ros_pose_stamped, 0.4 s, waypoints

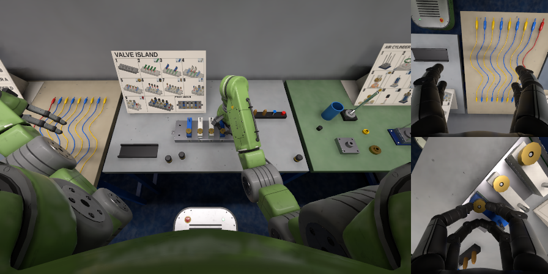R 499 -90 83, 0 1 -100, 72 69 0, 18, tips 18 -17 146, 18 17 146, -18 4 145, -18 -5 145. L 402 576 252, 0 0 -100, 0 100 0, 126, tips 18 74 147, 18 -74 147, -18 -74 147, -18 74 147. Base. Head 0 62. Camera 98 2 752, 47 0 -88, 0 -100 0
right_pose: {position: {x: 0.4985, y: -0.0905, z: 0.0827}, orientation: {x: -0.392, y: -0.920, z: -0.002, w: 0.001}}
right_gripper: {position: 0.0182}
right_thumb: {thumb_x: 0.0176, thumb_y: -0.0170, thumb_z: 0.1458}
right_index: {index_x: 0.0184, index_y: 0.0172, index_z: 0.1457}
right_middle: {middle_x: -0.0184, middle_y: 0.0044, middle_z: 0.1451}
right_ring: {ring_x: -0.0184, ring_y: -0.0047, ring_z: 0.1450}
left_pose: {position: {x: 0.4019, y: 0.5760, z: 0.2519}, orientation: {x: 0.000, y: -1.000, z: 0.000, w: 0.000}}
left_gripper: {position: 0.1261}
left_thumb: {thumb_x: 0.0184, thumb_y: 0.0740, thumb_z: 0.1466}
left_index: {index_x: 0.0184, index_y: -0.0741, index_z: 0.1465}
left_middle: {middle_x: -0.0184, middle_y: -0.0741, middle_z: 0.1465}
left_ring: {ring_x: -0.0184, ring_y: 0.0741, ring_z: 0.1465}
base: {forward: 0.0000, left: 0.0000, turn_left: 0.000}
head: {pan: 0.001, tilt: 1.082}

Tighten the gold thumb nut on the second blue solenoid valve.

right_pose: {position: {x: 0.4949, y: -0.0928, z: 0.0841}, orientation: {x: -0.510, y: -0.860, z: 0.000, w: 0.001}}
right_gripper: {position: 0.0032}
right_thumb: {thumb_x: 0.0184, thumb_y: 0.0136, thumb_z: 0.1290}
right_index: {index_x: 0.0184, index_y: -0.0246, index_z: 0.1197}
right_middle: {middle_x: -0.0184, middle_y: -0.0337, middle_z: 0.1149}
right_ring: {ring_x: -0.0184, ring_y: 0.0332, ring_z: 0.1151}
left_pose: {position: {x: 0.4020, y: 0.5760, z: 0.2517}, orientation: {x: 0.000, y: -1.000, z: 0.000, w: 0.001}}
base: {forward: 0.0001, left: 0.0000, turn_left: 0.000}
head: {pan: 0.000, tilt: 1.081}
